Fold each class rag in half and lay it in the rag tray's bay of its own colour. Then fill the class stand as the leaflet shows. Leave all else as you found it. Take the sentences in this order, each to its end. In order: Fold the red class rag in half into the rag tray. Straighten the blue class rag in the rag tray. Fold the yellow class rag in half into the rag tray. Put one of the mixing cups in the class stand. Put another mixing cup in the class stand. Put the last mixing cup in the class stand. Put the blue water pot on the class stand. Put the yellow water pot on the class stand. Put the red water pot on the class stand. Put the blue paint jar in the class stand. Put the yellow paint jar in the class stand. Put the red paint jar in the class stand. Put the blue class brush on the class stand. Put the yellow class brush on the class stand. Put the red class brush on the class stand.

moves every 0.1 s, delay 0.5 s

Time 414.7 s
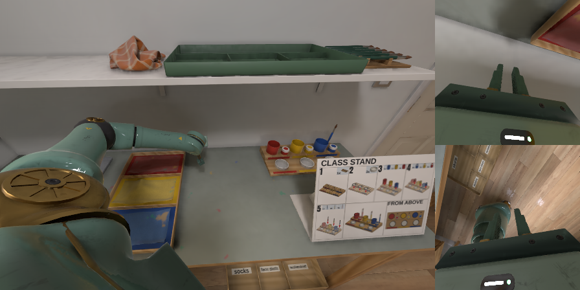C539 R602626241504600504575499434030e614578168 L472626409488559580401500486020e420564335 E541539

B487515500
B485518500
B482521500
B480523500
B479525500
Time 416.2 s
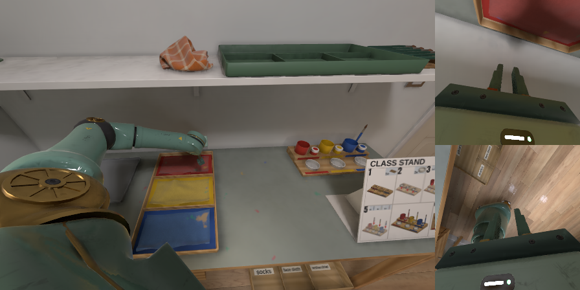C539 R602626241504600504575499434030e616578168 L472626409488559580401500486020e422564335 E541539

B467539500
B467540500
B466540500
B466539500
B467539500
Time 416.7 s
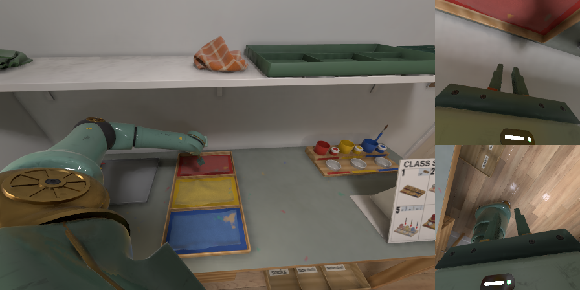C539 R602626241504600504575499434030e616578168 L472626409488559580401500486020e423564335 E541539

B467539500
B468538500
B469537500
B470536500
B471534500
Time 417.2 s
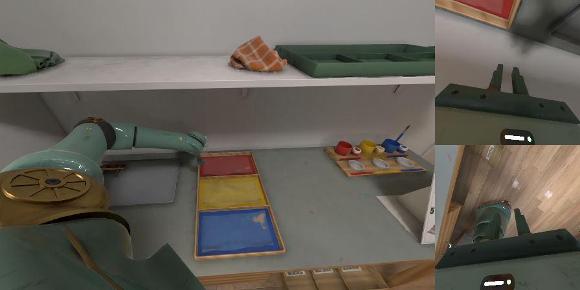C539 R602626241504600504575499434030e616578168 L472626409488559580401500486020e423564335 E541539

B472533500
B473532500
B475530500
B476528500
B478526500
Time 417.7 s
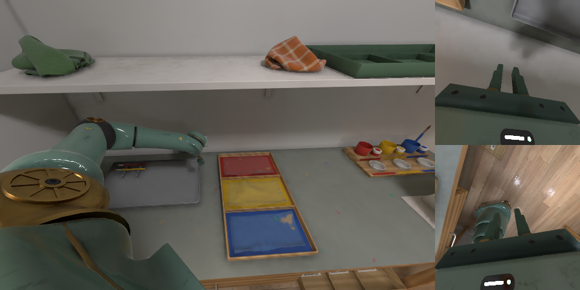C539 R602626241504600504575499434030e616578168 L472626409488559580401500486020e423564335 E541539

B480523500
B482521500
B484519500
B486517500
B488514500
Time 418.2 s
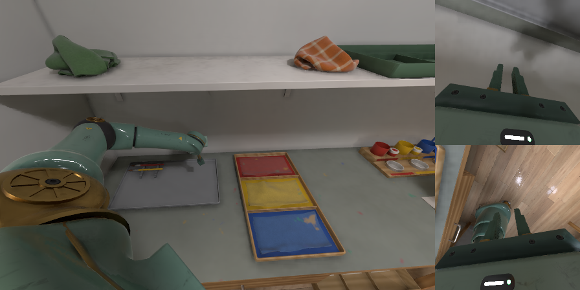C539 R602626241504600504575499434030e614578168 L472626409488559580401500486020e420564335 E541539

B491511500
B493508500
B495506500
hold
hold
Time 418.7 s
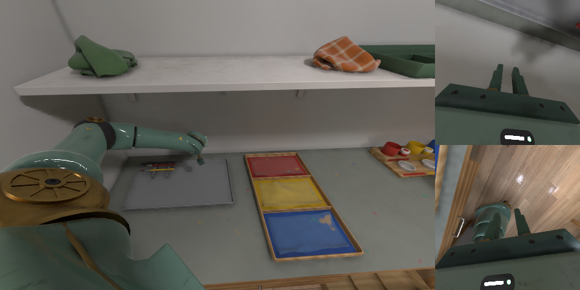C539 R602626241504600504575499434030e615578168 L472626409488559580401500486020e421564335 E541539

hold
hold
hold
hold
Le498506497
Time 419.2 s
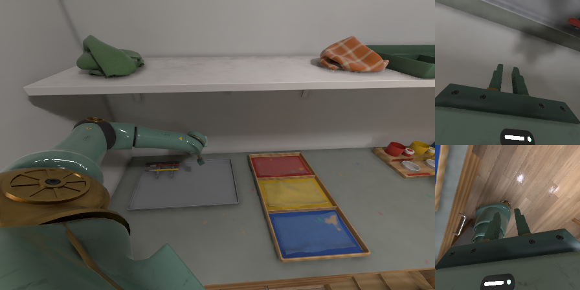C539 R602626241504600504575499434030e614578168 L472626409488559580401500486020e420564335 E541539

Le497512495
Le497515493
Le497516492
Le498517492
Le499518491
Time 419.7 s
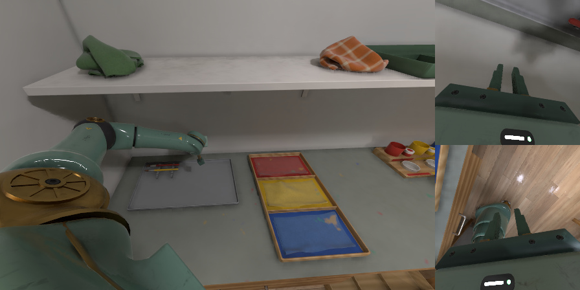C539 R602626241504600504575499434030e613578168 L472626409488559580401500486020e420564335 E541539

Le500520490
Le500521490
Le502523489
L501499500e504524487
Le506526485
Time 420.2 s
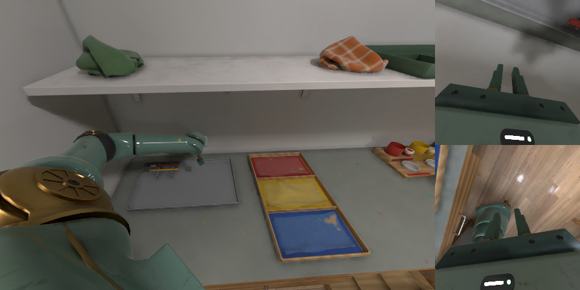C539 R602626241504600504575499434030e613578168 L472626409488559580401500486020e419571332 E541539

Le506523487
L499500499
hold
hold
hold
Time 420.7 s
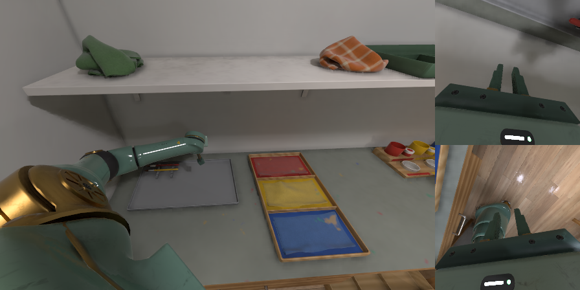C539 R602626241504600504575499434030e613578168 L472626409488559580401500486020e419583325 E541539

L500500500
L499500500499499499500
L498501499498498498500
L497501498498497497500
L496502497497497496500
L495502497496496495500
L494502496495495494500
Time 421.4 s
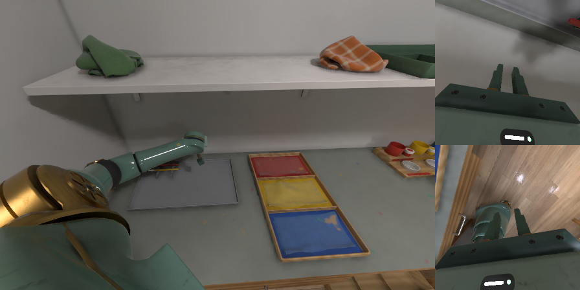C539 R602626241504600504575499434030e613578168 L472626409488559580401500486020e421589322 E541539

L493503496495494494500
L493504496494494493500
L492504496493493492500
L491503495493493492500
L491504494493492491500e498502497
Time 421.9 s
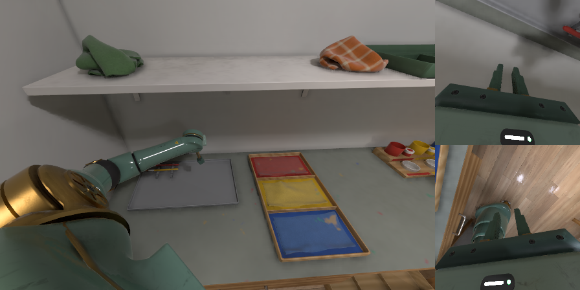C539 R602626241504600504575499434030e613578168 L470627408488564576402505480020e420589322 E541539

L491504494492491490500
L491505494492491490500
L491505494492491490500
L490505494491491490500
L489505493491491489500
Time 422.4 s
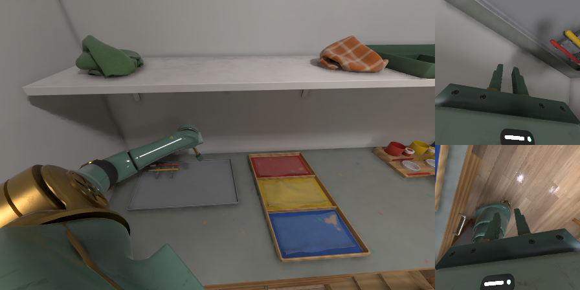C539 R602626241504600504575499434030e613578168 L466629406489574567407515467020e418588321 E541539

L489505493491490489500
L489504493490490489500
L490505493490491489500
L490505493491490488500
L490505493491490488500
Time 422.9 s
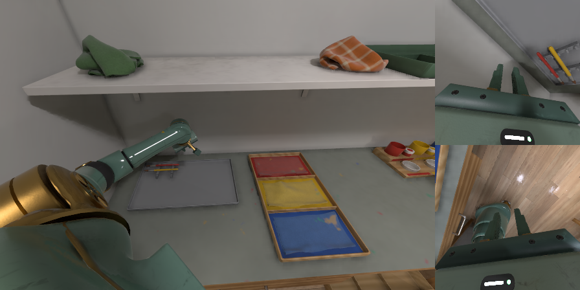C539 R602626241504600504575499434030e613578168 L461632403494585553418526449020e416588320 E541539

L490505493491490489500
L490505494490490489500e498502497
L490505493491491489500e498502496
L490505493491491489500e497501496
L489504493491491490500
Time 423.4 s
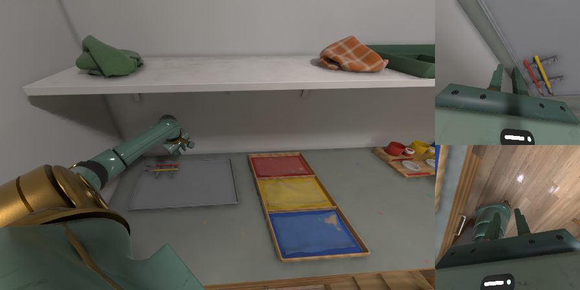C539 R602626241504600504575499434030e613578168 L456635399505593537436532430020e413587318 E541539

L490505493492491490500
L491504494492492491500
L491505494492492491500
L490504495492492491500
L489506494492492490500
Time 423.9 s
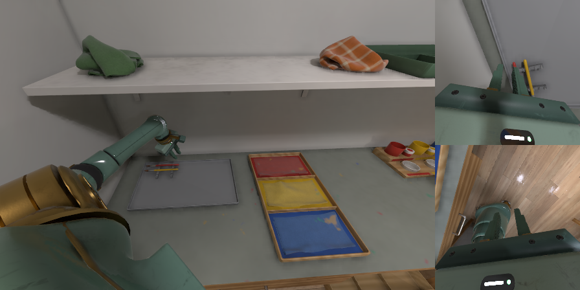C539 R602626241504600504575499434030e613578168 L450638396520595523457530415020e411587316 E541539

L489506494492491489500
L488507493491490489500
L487507492491490489500
L488508493491491490500
L489508494492492491500
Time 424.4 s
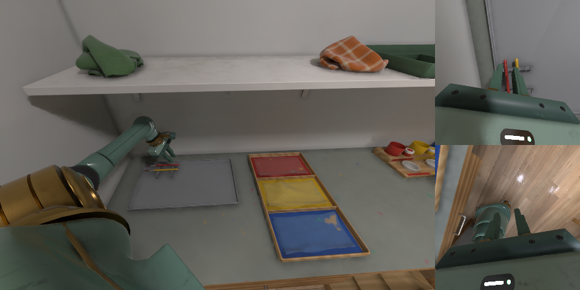C539 R602626241504600504575499434030e613578168 L445640392534593513476522405020e409587315 E541539

L491506495494493492500
L493504496495495494500
L495502497497497497500
L497501499499499499500
hold
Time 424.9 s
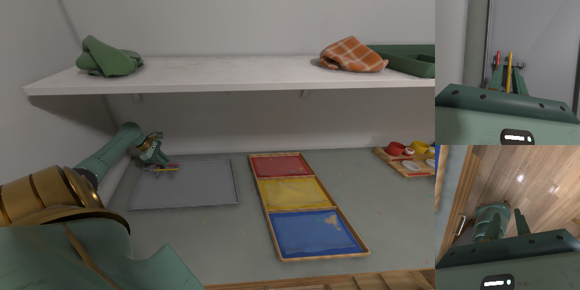C539 R602626241504600504575499434030e613578168 L438644389551586505496508400020e409588314 E541539

L500500500500500500500
hold
hold
L500504500
L500509500
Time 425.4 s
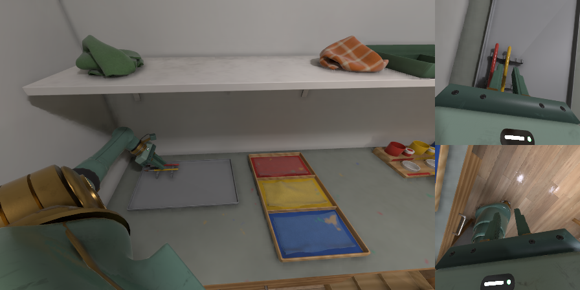C539 R602626241504600504575499434030e613578168 L435646387559581504505501400020e410588314 E541539

L500512500
L500513500
L500512500500499500500
L500510500
L499507500
L499505500
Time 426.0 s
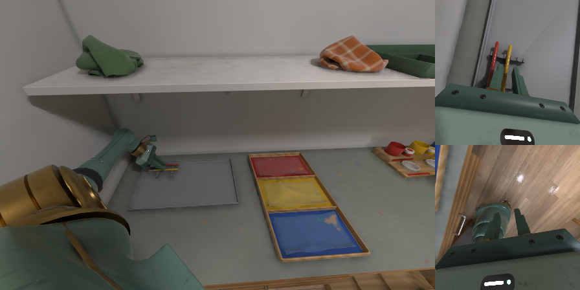C539 R602626241504600504575499434030e613578168 L435650387559581503505501400020e412589315 E541539

hold
hold
L500499500500500500480
hold
hold
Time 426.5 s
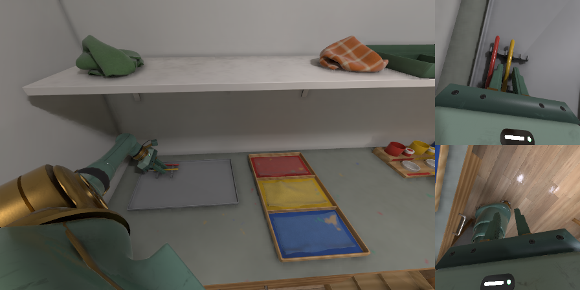C539 R602626241504600504575499434030e613578168 L435655387559581504506501400020e415590316 E541539

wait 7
L500497500
L501495500
L501491500
L502488500
L503486500
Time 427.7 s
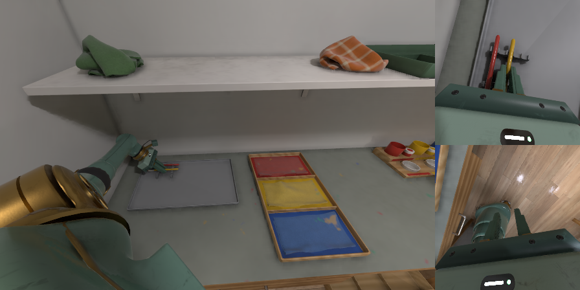C539 R602626241504600504575499434030e613578168 L435655387559581504506500400008e415590317 E541539

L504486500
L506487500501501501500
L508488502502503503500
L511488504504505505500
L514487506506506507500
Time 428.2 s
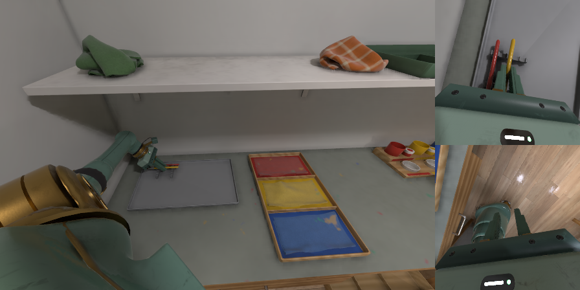C539 R602626241504600504575499434030e613578168 L436651387559581504506501400008e413590316 E541539

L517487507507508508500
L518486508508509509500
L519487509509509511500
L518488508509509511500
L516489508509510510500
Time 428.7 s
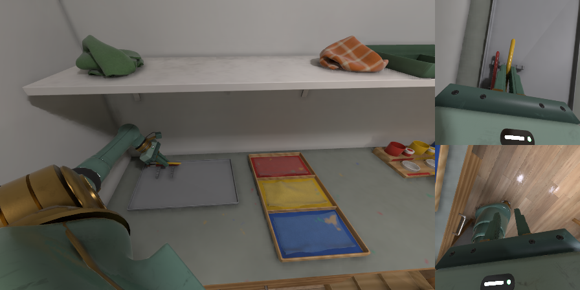C539 R602626241504600504575499434030e613578168 L440644389554584505500505400008e410588314 E541539

L514491507509509510500
L512492507508508510500
L511492506508508509500
L511491506508508509500
L511492506508508510500e508501505
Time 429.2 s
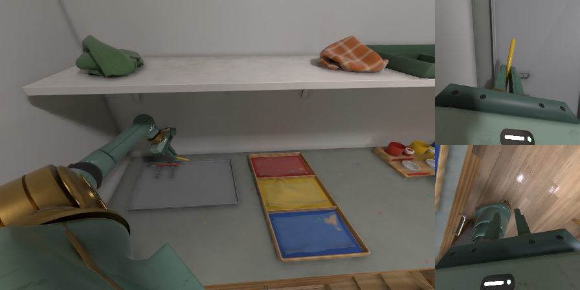C539 R602626241504600504575499434030e613578169 L451637394536592511479520404008e411586318 E541539

L510492507508509510500
L511492507509509510500
L511492506509510511500
L510492506509510512500
L510492507509510511500
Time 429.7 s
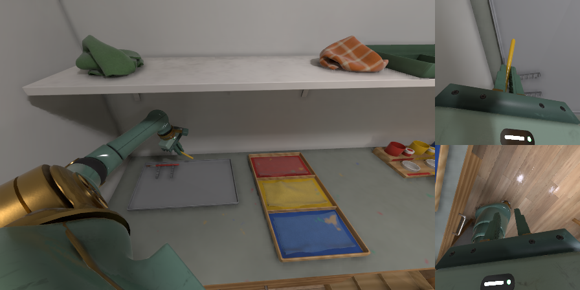C539 R602626241504600504575499434030e613578168 L457633397523595520462528412008e413585320 E541539

L511492507509509511500
L510492506510509511500
L510492506510510511500
L510492507509510511500
L510492507509510511500
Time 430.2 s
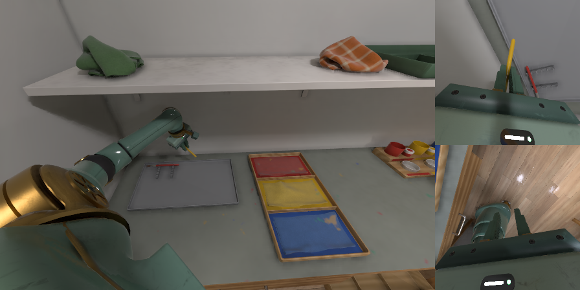C539 R602627241504600504575499434030e613578169 L462629401508594533440531426008e417585323 E541539

L510493506509510511500
L509492506509509511500
L508493506509509511500
L509493506509509510500
L509493505508508509500
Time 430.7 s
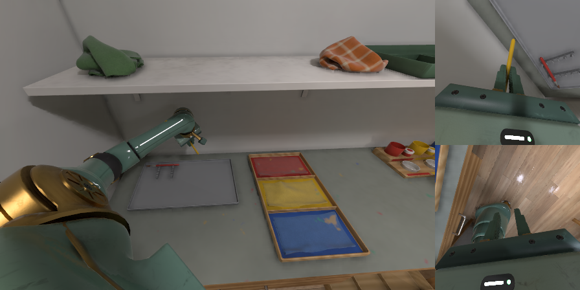C539 R602626241504600504575499434030e613578169 L468625405496587549422528444008e421585325 E541539

L508493505507508509500
L507494505507508509500
L507495504507507508500
L507495503506506507500
L506495503506506506500
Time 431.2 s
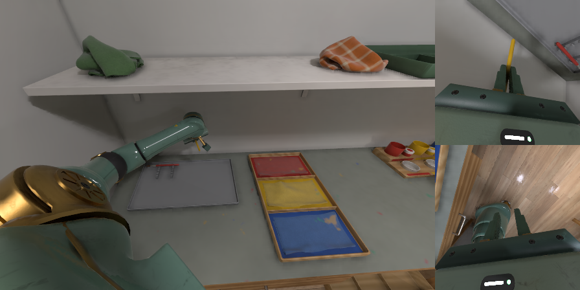C539 R602627241504600504575499434030e613578168 L473621408489576564409518463008e424586326 E541539

L505495503505505505500
L504496503504505505500
L504497502504504505500
L502498502503503504500
L502498501502502502500
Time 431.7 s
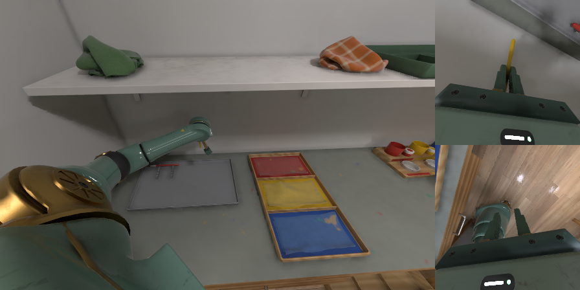C539 R602627241504600504575499434030e613578168 L478618411487565575403507478008e426586327 E541539

L501499500501501501500
L500499500
hold
hold
hold
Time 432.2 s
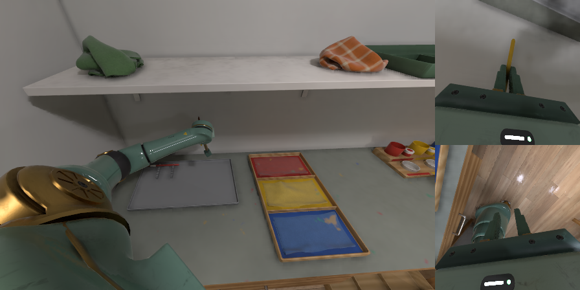C539 R602627241504600504575499434030e613578168 L479617412488559580401500484008e426585328 E541539

Le498496502
Le495486507
L501499499e494478511
Le495476511
Le496477510
L499500500e497478509
Le498479508
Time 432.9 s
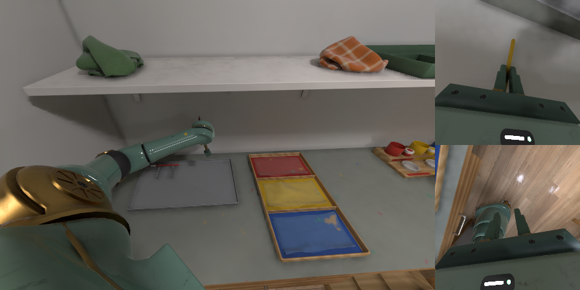C539 R602626241504600504575499434030e613578168 L480617412488559580401500485008e425583329 E541539

Le500480507
Le501482507
Le501483507
Le502483506
Le502486504
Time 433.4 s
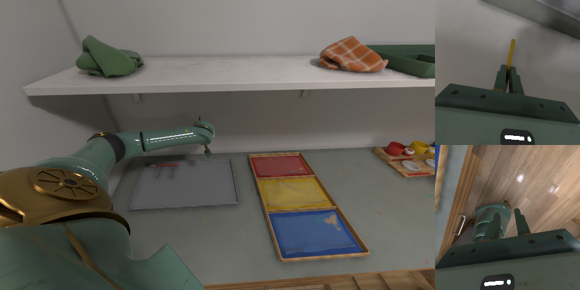C539 R602626241504600504575499434030e613578168 L480617412487559580401500485008e424573334 E541539

hold
hold
L500499500
hold
hold
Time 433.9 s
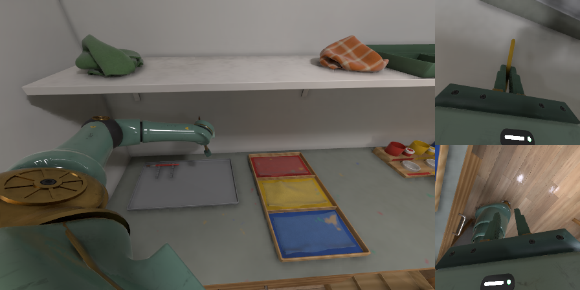C539 R602626241504600504575499434030e613578168 L479617412487559580401500485008e424563337 E541539

hold
B502498500
B504495500
B506492500
B509490500
B511488500
B512486500
